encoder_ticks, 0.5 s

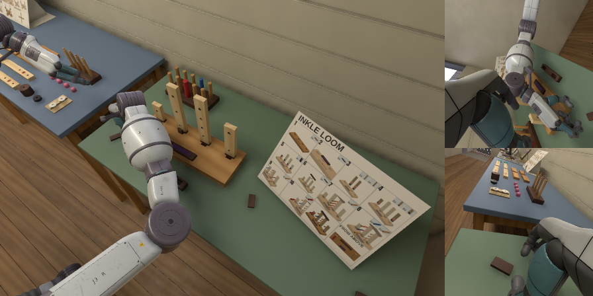R joints 110 0 -75 79 87 -64 -5, 647 370 827, -22 6 -97, 13 99 3, 25, tips 24 27 133, 25 89 135, 9 54 93. L joints 153 94 -92 118 119 -62 -67, 612 429 1080, 58 0 -82, -14 98 -10, 37, tips 21 -19 153, 21 -97 155, 9 -54 93. Torso joints 280. Base. Camera 545 -456 1637, 36 46 -81, 76 -65 -3
3299,2045,1193,2951,3043,1325,1989,25,24,27,133,25,89,135,9,54,93,3791,3114,996,3385,3408,1342,1283,37,21,-19,153,21,-97,155,9,-54,93,280,0,0,2048

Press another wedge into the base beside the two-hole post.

3305,2025,1153,2900,3161,1348,2026,25,24,27,133,24,89,135,9,54,93,3791,3114,996,3385,3408,1343,1282,37,21,-19,153,21,-97,155,9,-54,93,280,0,0,2048
